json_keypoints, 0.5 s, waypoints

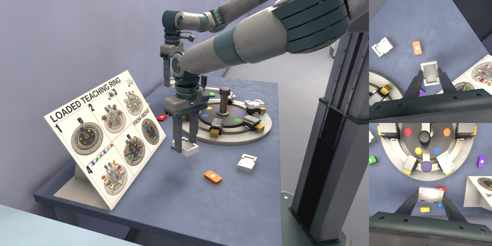R 584 -278 166, 2 -1 -100, 58 81 1, 73. L 599 160 102, 1 0 -100, 87 49 1, 47. Base. Camera 731 850 546, -16 -87 -46, -98 18 1
{"right": {"points": [580.7, -277.7, 286.1, 556.3, -316.2, 165.7, 610.7, -240.3, 166.6]}, "left": {"points": [597.9, 159.3, 222.2, 628.4, 176.3, 102.6, 569.8, 143.2, 101.9]}, "base": [0.0, 0.0, 0.000]}

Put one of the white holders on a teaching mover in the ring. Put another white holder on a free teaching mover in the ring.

{"right": {"points": [452.9, -308.2, 296.7, 473.8, -345.7, 176.9, 432.8, -271.5, 176.5]}, "left": {"points": [486.6, 21.3, 225.3, 515.5, 17.0, 105.2, 457.0, 25.3, 105.4]}, "base": [0.0, 0.1, 0.000]}
